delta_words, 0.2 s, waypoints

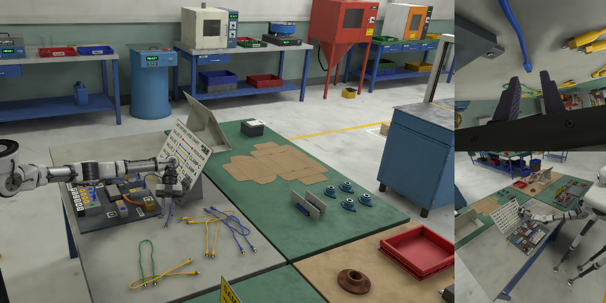R -203 960 1398, 3 68 -73, 100 0 4, 28. Base. Camera 1003, 2 43 90, 100 -5 0

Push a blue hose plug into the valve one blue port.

R down 6 near 6 cw 1 open 1 B500500500
